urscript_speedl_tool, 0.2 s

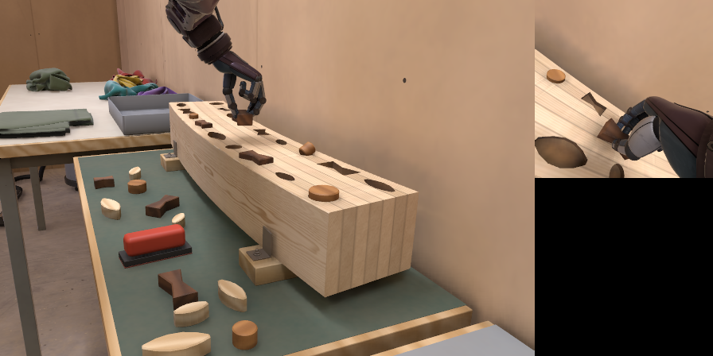R -44 165 911, -1 100 -1, 97 1 24, 11, tips 12 27 104, 20 51 105, 5 51 105, -9 36 47, -18 35 43. Base. Camera 1126, 0 31 95, 100 -1 0

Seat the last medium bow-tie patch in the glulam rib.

speedl(in_tool([0.169, 0.136, 0.030, -0.03, 0.02, 0.11]), a=5)
rq_move(255)
set_thumb([0.000, 0.000, 0.005])
set_index([0.000, 0.000, 0.000])
set_middle([0.000, 0.000, 0.000])
set_ring([0.000, 0.000, 0.000])
set_little([0.000, 0.000, 0.000])
set_base([0.000, 0.000, 0.00])
